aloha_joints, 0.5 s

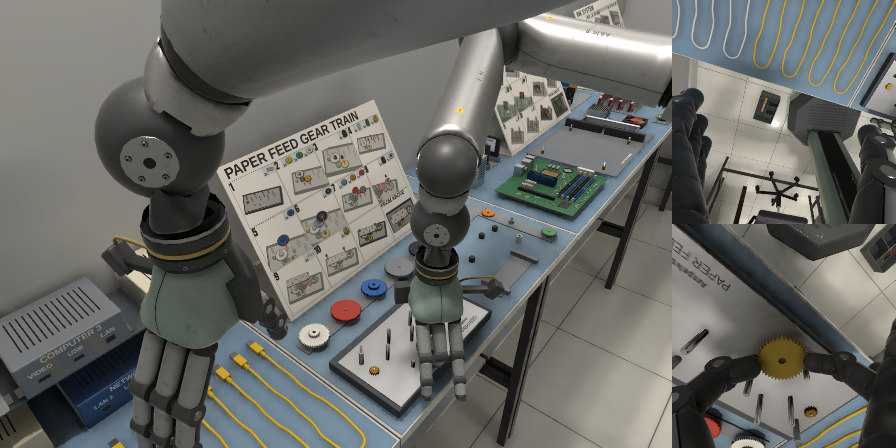R joints 101 8 -109 113 -69 3 71, 392 15 842, -1 1 -100, -54 84 2, 32, tips 0 -27 129, 23 92 138, 0 23 130, -23 83 142. L joints -18 145 19 113 -56 42 -125, 474 341 1076, 0 0 -100, 0 -100 0, 126, tips 0 76 145, 23 -74 147, 0 -74 147, -23 -74 147. Torso joints 682. Base. Camera 233 533 1426, 44 -71 -55, -87 -49 -5
[-0.316, 2.530, 0.325, 1.970, -0.978, 0.734, -2.183, 1.00, 0.000, 0.076, 0.145, 0.023, -0.074, 0.147, 0.000, -0.074, 0.147, -0.023, -0.074, 0.147, 1.756, 0.140, -1.910, 1.972, -1.198, 0.052, 1.242, 0.25, 0.000, -0.027, 0.129, 0.023, 0.092, 0.138, 0.000, 0.023, 0.130, -0.023, 0.083, 0.142, 0.682, 0.000, 0.000, 0.000]

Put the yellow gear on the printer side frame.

[-0.316, 2.531, 0.325, 1.970, -0.978, 0.734, -2.183, 1.00, 0.000, 0.076, 0.145, 0.023, -0.074, 0.147, 0.000, -0.074, 0.147, -0.023, -0.074, 0.147, 1.752, 0.136, -1.911, 1.968, -1.197, 0.048, 1.243, 0.13, 0.000, -0.023, 0.127, 0.023, 0.092, 0.138, 0.000, 0.018, 0.129, -0.023, 0.083, 0.142, 0.682, 0.000, 0.000, 0.000]
